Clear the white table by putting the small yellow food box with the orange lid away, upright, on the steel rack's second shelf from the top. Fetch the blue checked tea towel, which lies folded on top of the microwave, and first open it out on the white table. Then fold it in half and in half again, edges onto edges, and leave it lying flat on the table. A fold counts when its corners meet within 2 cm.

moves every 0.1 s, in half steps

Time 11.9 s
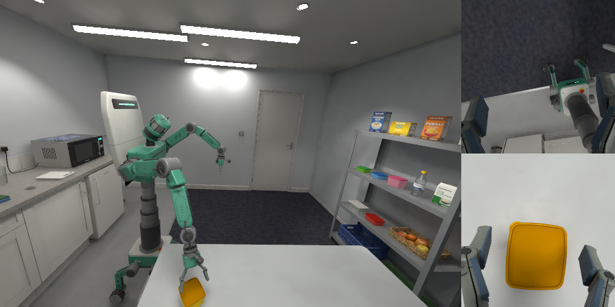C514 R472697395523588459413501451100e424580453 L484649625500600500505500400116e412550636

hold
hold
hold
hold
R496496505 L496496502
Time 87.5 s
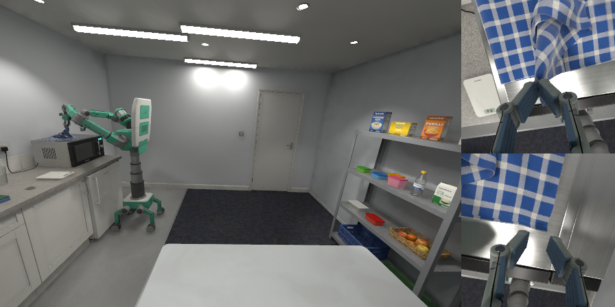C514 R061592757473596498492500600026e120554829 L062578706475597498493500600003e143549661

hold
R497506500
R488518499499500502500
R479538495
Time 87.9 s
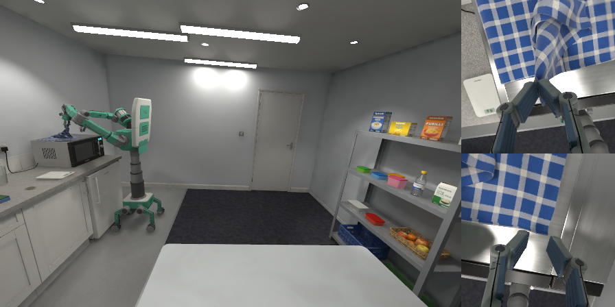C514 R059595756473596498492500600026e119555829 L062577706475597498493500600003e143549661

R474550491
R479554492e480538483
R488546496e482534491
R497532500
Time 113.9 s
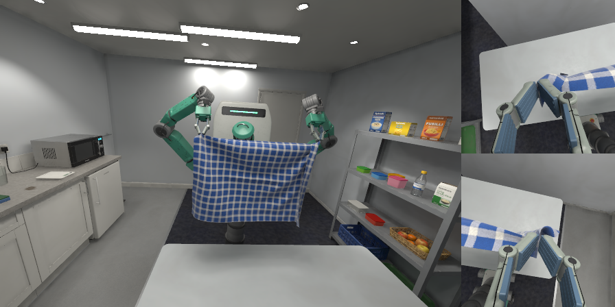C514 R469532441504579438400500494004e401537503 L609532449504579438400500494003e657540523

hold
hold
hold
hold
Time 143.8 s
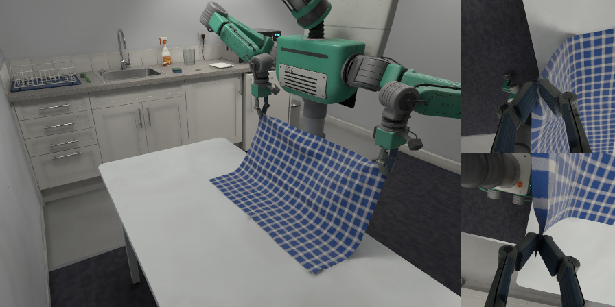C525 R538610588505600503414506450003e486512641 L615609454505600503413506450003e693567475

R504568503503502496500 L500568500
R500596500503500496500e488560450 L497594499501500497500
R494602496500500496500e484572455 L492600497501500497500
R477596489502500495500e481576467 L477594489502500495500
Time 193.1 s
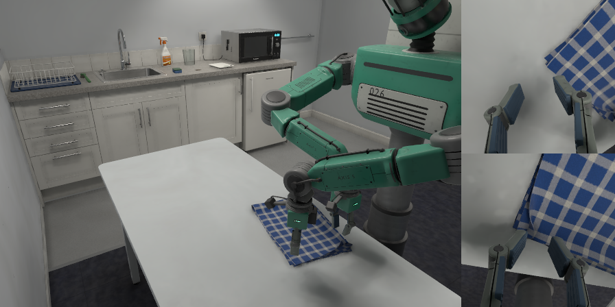C525 R588659453500600500451500587030e544581521 L548653426500600500528500596040e617564389

hold
R498498505
hold
R501498502
R503500501500500500506
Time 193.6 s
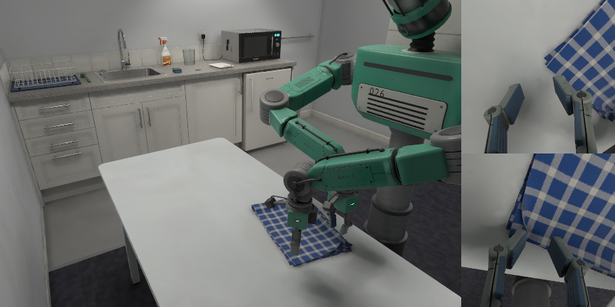C525 R587660454500600500450500587030e543581522 L548653426500600500528500596040e617564389

R511506495
R518512486498500501515
R528520479
R529526478500500500516e528526475
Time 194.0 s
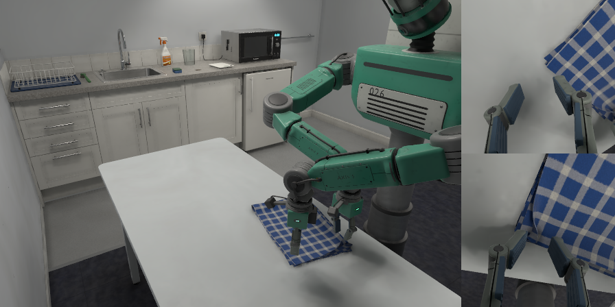C525 R591664451500600500451500587030e546583519 L548653426500600500528500596040e617564389

R524530485e524528481
R512528494e516524492
R507524496
R506518495
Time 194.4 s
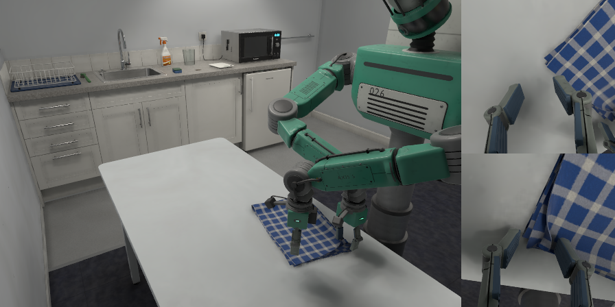C525 R594670449500600500450500587046e550588516 L548653426500600500528500596040e617564389

R508510489
R511500486
R511494483
R508492485
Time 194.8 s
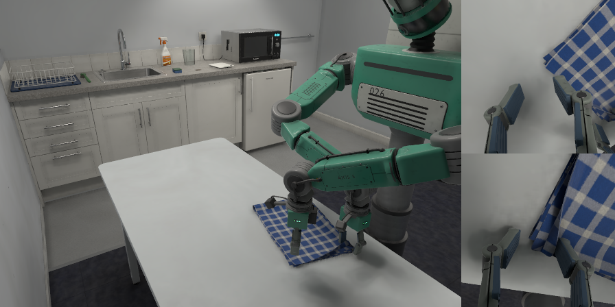C525 R596671445500600500450500587046e552588513 L548653426500600500528500596040e617564389

R508494485
R506496486
R508500485
R508500485e513510491
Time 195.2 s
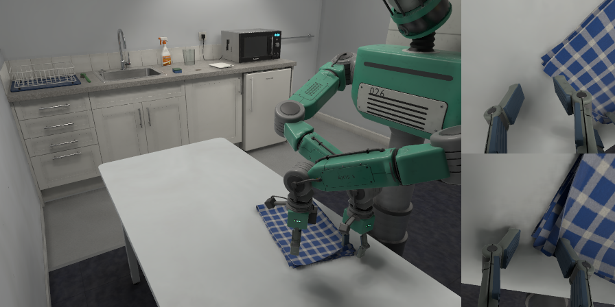C525 R597671442500600500450500587046e554588510 L548653426500600500528500596040e617564389

R509504487
R504506491
R503506496
R502504499
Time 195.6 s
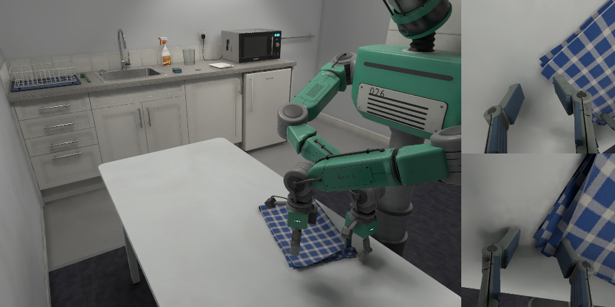C525 R598672440500600500450500587046e557590509 L548653426500600500528500596040e617564389

hold
hold
R501496502
R501490502
R502470504
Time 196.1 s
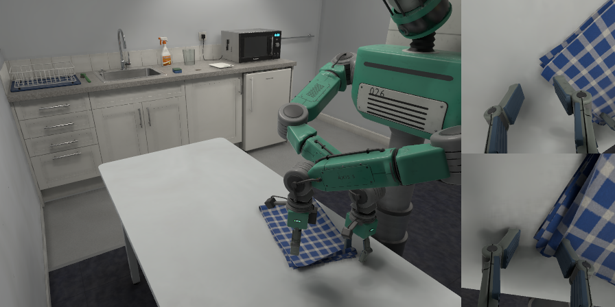C525 R598672440500600500450500587046e557590508 L548653426500600500528500596040e617564389

R500448504
R496430506e480470506
R495426512e478468509
R494432514e477468512
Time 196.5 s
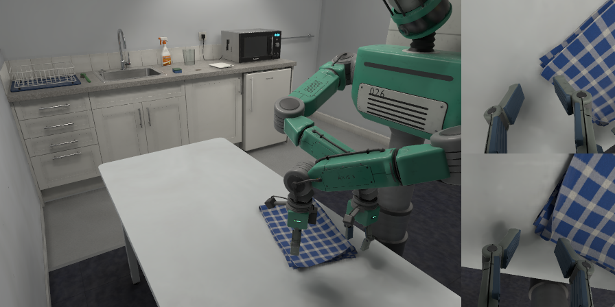C525 R597660441500600500450500587046e553583510 L548653426500600500528500596040e617564389

R495444512e482472509
R498468510
hold
hold
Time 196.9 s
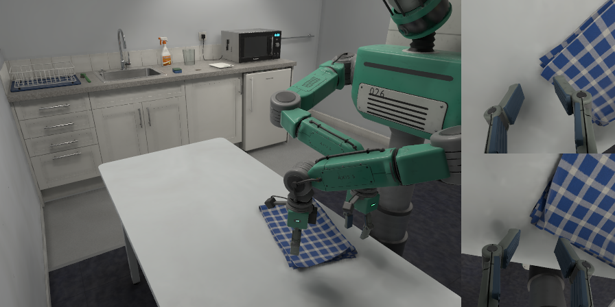C525 R596653442500600500450500587046e551579511 L548653426500600500528500596040e617564389

R501498502
R500498504500500500497 L501498502500502500497
R494500514 L505502502500510500500
R487502527500502500494 L509506500500520500493
R480504540 L513510500499530498500
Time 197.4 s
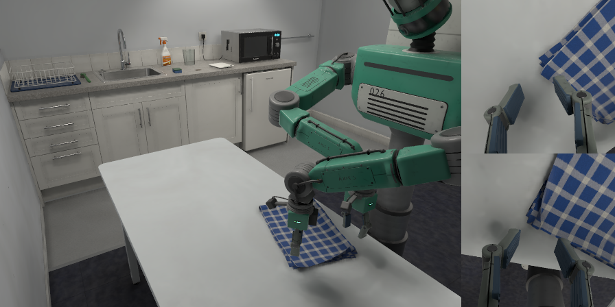C525 R595653444500600500451500587046e549579513 L549654426500600500534500594037e617565389

R476506546e471504540 L517512498500536500491
R474508549500500500496e472506541 L520514499500538500500
R474508549500500500493e473506543 L519514497500540500495
R474508549e473500543 L517514498500540500500
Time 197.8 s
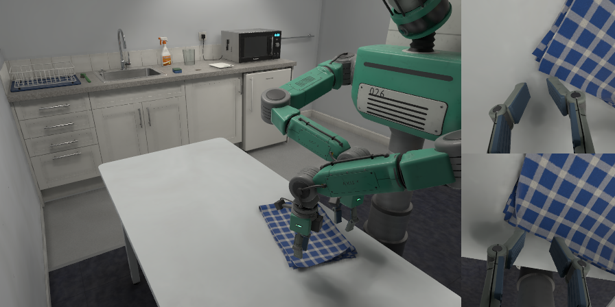C525 R590655454500600500451500587033e543580521 L552657425500600500558500581023e619566387

R475508551500500500496e474498542 L517516498500540500496
R475508551e475500544 L519516497500540500500
R475506551500500500496e478502545 L519514497498540501495
R474508549e479502547 L519514497498540501500
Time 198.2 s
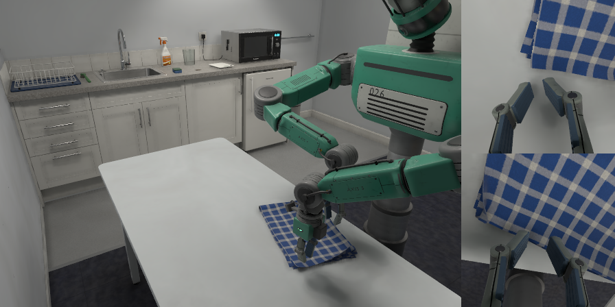C525 R584657464500600500451500587025e538579530 L556661424500600500579500562014e620567385

R474508549501500502497e481502546 L518514500500540500496
R475508549 L517516498500538500500
R475506549 L517516498500538500500
R480504540 L514518497500532500500e505518497
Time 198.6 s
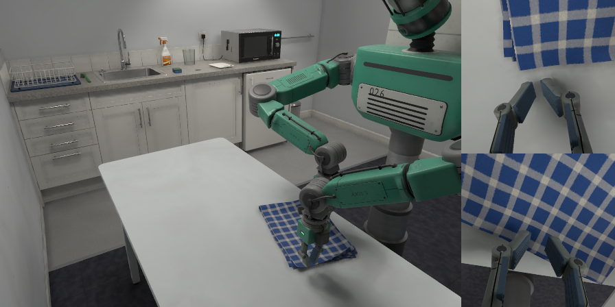C525 R579659473499600500451500587022e534579540 L559665424500600500593500537010e622568384

R486504530 L513522498500524500500
R493502517 L509530500
R496498506500500500497 L504532503500504500503
L496522506500500500503
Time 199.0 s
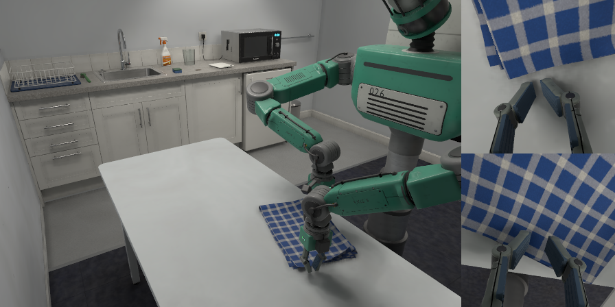C525 R577660477500600500451500587022e532578544 L561671424500600500596500527010e622572385

L491512509500500500503
L488502513500500500503
R503498501 L486498516500500500496
L486496516
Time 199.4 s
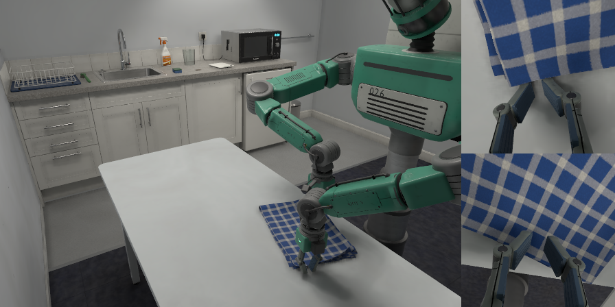C525 R577660477500600500451500587019e532578543 L558673426500600500596500527013e620574388

L486498516498500501495
L488496513
L493496508
L500494500e501510502
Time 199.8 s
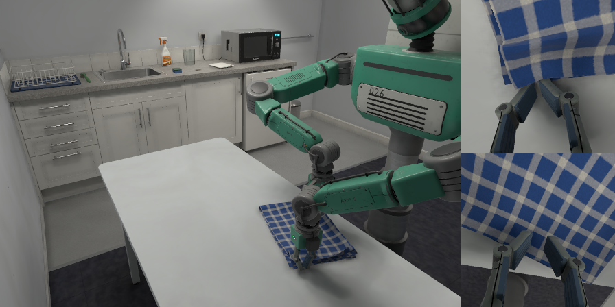C525 R577660477500600500451500587019e532578543 L555673428500600499596500527007e617574391

L506490495500498500500
L514474493500488500500
L521456496500476500500
L524442499500468500500
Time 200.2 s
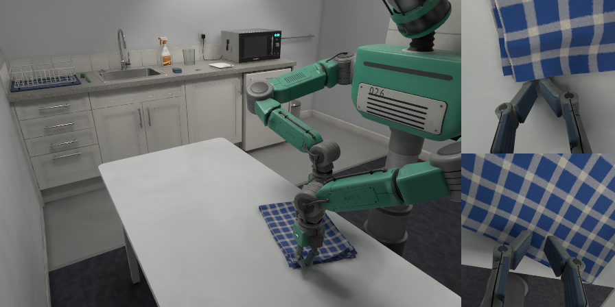C525 R577660477500600500451500587019e532578543 L557668427500600499594500535007e619572387

L524438503500464500500e516466474
L520444503500466500500
L518454504500474500500
L511472503500486500500
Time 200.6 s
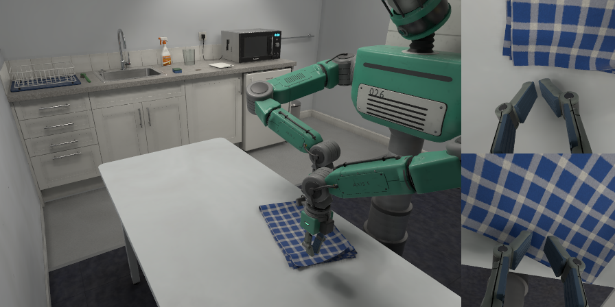C525 R577660477500600500451500587019e532579543 L561657427500600499584501555007e622564383

hold
L503498501
hold
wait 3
L502496499
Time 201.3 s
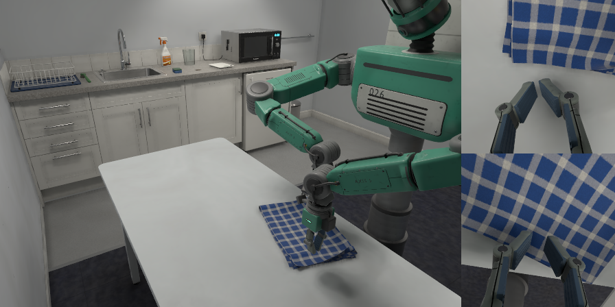C525 R577660477500600500451500587019e532579543 L562656428500600500582500557007e622563382

hold
hold
hold
R501500502 L512500510500502500500
R502504504 L525502519500504500500
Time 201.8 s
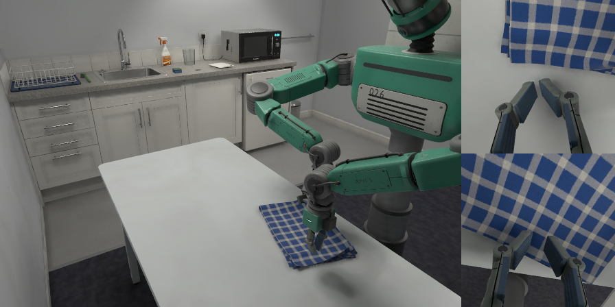C525 R577661477500600500451500587019e532579543 L563657428500600500583500556007e623563382

R500510509 L546504533500508500500e504504495
R500514513 L559504542500512500500e509504491
R501516515500498500500 L568506549500514500500e504502495
R501516515 L568508550500514500500e502506499
